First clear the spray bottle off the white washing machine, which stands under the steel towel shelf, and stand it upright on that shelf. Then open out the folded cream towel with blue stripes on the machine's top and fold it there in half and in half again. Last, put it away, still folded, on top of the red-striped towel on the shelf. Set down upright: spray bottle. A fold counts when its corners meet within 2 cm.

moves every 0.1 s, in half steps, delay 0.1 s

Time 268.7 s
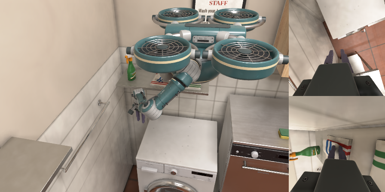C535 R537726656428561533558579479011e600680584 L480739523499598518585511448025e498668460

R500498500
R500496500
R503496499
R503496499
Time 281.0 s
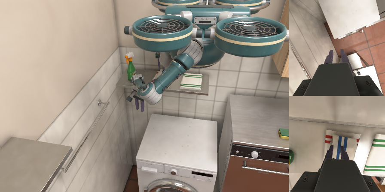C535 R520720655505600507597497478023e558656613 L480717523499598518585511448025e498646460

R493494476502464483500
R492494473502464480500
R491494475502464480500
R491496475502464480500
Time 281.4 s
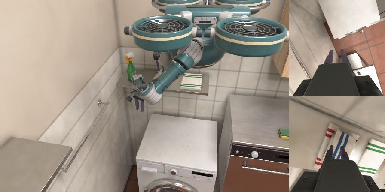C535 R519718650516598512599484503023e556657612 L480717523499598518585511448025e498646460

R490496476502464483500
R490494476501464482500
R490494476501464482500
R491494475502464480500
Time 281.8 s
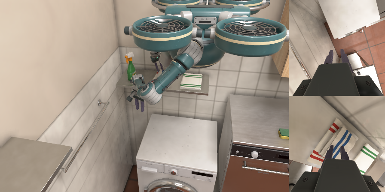C535 R517717645524595518592472527023e553657611 L480717523499598518585511448025e498646460

R491496475503464481500
R490496476502464483500
R488496475501464482500
R490496476502464480500
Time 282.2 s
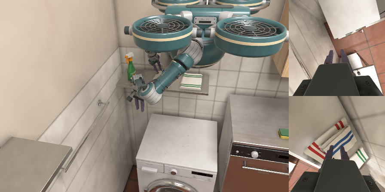C535 R514716640530591528576459550023e550657609 L480717523499598518585511448025e498646460

R492498477503464481500
R491500479507466483500
R491502479510466485500
R490504481515468485500
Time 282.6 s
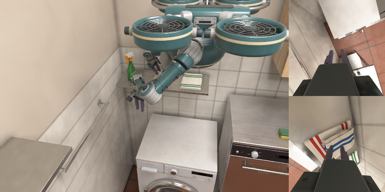C535 R513716635533585540556448564023e548658607 L480717523499598518585511448025e498646460

R493506483518468487500
R493508485522468489500
R493510485522468489500
R491510484522470489500
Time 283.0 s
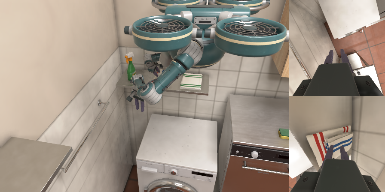C535 R511717632529577557539436566023e548660604 L480717523499598518585511448025e498646460

R492510482522468489500
R493510483524468490500
R492510482522470489500
R493508487518476492500
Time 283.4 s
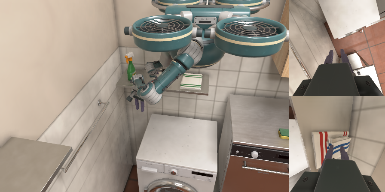C535 R510719629520565574520424562023e548662600 L480717523499598518585511448025e498646460

R494506490513482493500
R498504495507490495500
hold
hold
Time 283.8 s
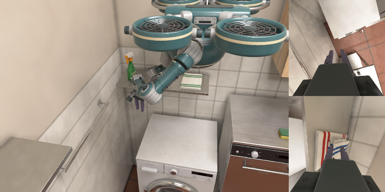C535 R509720627515557581509418557023e548663596 L480717523499598518585511448025e498646460

hold
R501504503
R503510504
R503518506
R506522510
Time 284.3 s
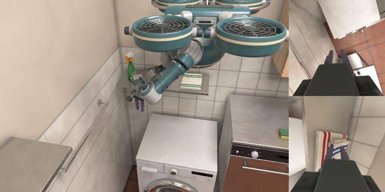C535 R509722628515557581510418557023e547663596 L480717523499598518585511448025e498646460

R504516514
R504510514
R504504514
R504502514
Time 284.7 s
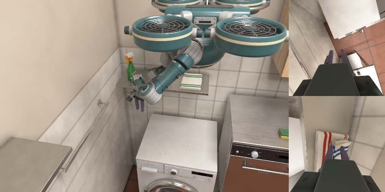C535 R510724630515557581510418557023e548663596 L480717523499598518585511448025e498646460

R501502510
R501502507
hold
hold
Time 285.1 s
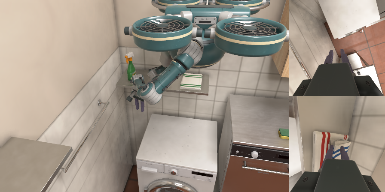C535 R510725632515557580510418557023e548663597 L480717523499598518585511448025e498646460

hold
R500498500500500500477
hold
R500500500
hold
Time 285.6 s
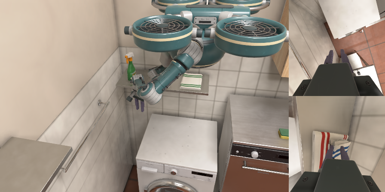C535 R510725632515558580510418557020e548663597 L480717523499598518585511448025e498646460

hold
hold
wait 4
R498500499
R497500496
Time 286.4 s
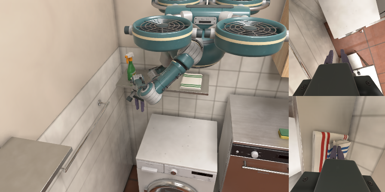C535 R510725632515558580510418557002e548663597 L480717523499598518585511448025e498646460

R495500493
R496502491
R496502491502498501500
R495502493504498500500
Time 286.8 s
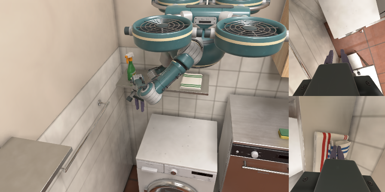C535 R510725630515558580510418557002e547663596 L480717523499598518585511448025e498646460

R495502493505500498500
R494502494507500499500
R496502495
R497502496504500500500
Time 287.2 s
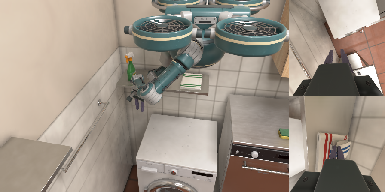C535 R509725629515555582509416554002e545663594 L480717523499598518585511448025e498646460

hold
hold
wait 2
R500500500500500500518
hold
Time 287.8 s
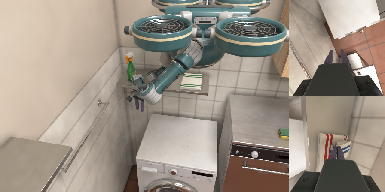C535 R508725629514553583509415552002e544663592 L480717523499598518585511448025e498646460

R500498500
hold
hold
hold
hold
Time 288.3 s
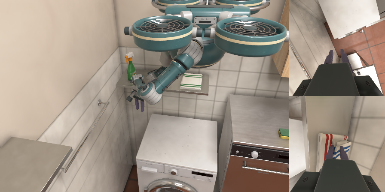C535 R508725629514553583509415552020e544663592 L480717523499598518585511448025e498646460

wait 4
R498498495
R496494491500500500506
R492488486498500499500
R487480486496500500512
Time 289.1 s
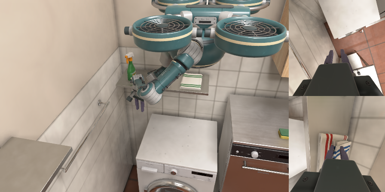C535 R508724628514553584509415552022e544663592 L480717523499598518585511448025e498646460

R485476490
R487478495496500500500
R491486500497500501500
R496494500
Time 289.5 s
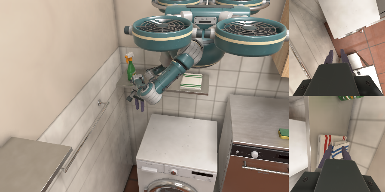C535 R505720626514556582509417555032e544663593 L480717523499598518585511448025e498646460

hold
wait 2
R501500503498506504500
R502500505496514507503
R504498509495524513500
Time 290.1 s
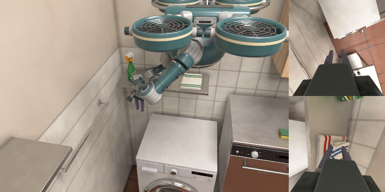C535 R505720626516557581512418556032e543662594 L480717523499598518585511448025e498646460

R503498511494530515504
R504498514493532517500
R502498513492532519506
R504498514492532519500
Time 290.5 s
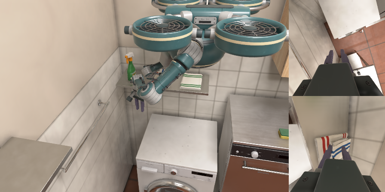C535 R506720628525563574532423555032e541661594 L480717523499598518585511448025e498646460

R503498511492532519508
R503500511493532517500
R502500513493534517500
R502498513492534519500e489488517
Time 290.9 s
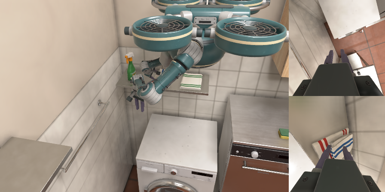C535 R506719631532570564553431549040e539660596 L480717523499598518585511448025e498646460

R502498513492534519504
R501498510492532519500
R501498510493532517500
R500498512493532517500
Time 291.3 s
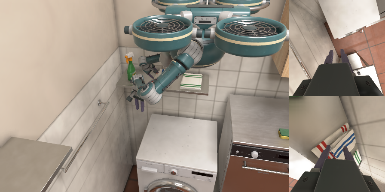C535 R507719633536577553569440540044e538658598 L480717523499598518585511448025e498646460

R500498512493532517503
R500498512492532519500
R499498511492532519500
R499498511492532519500
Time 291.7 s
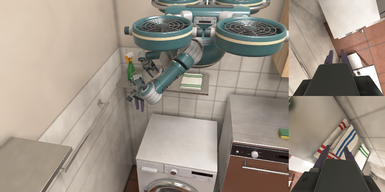C535 R507719635537583540583450525047e538657601 L480717523499598518585511448025e498646460

R499498511493534517504
R498498512493534517500
R498498512492534519500
R499498511492532519500
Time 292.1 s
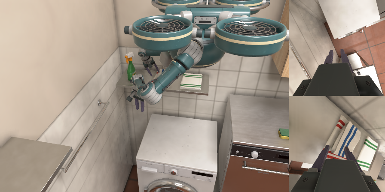C535 R506718638534590526593463505051e538655604 L480717523499598519585511448025e498646460

R499498511492532519504
R499498511493532517500
R498498512493532517500
R497498510495526513500
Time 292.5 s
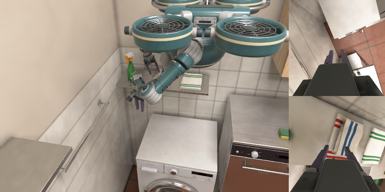C535 R506718639528595515596474487055e539654606 L480717523499598518585511448025e498646460

R498498508497520510500
R498498504499510506500
hold
hold
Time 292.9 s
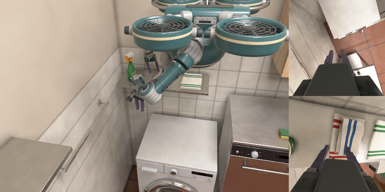C535 R506717641522597509595481474055e540654607 L480717523499598518585511448025e498646460

R502502501497492501500
R502502501496484503500
R501502503495474504500
R498502504493466505497
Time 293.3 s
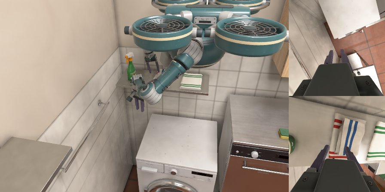C535 R506718641521597508596481479055e541654608 L480717523499598518585511448025e498646460

R500504504493462505500
R501504503493460505500
R502504501493460505500
R501502503493460505497
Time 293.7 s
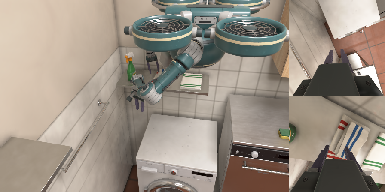C535 R506718642515598508599484504052e545655609 L480717523499598518585511448025e498646460

R499504502493460505500
R499504502492460507500
R501504503492462507500
R501502503493462505500
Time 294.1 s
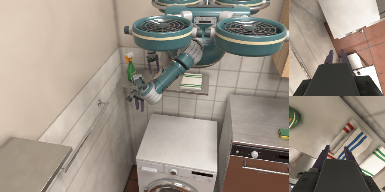C535 R506719642509599506593490536049e549655611 L480717523499598518585511448025e498646460

R501502503493462505500
R501502503491460504496
R501504503491460504500
R499502502493460505495
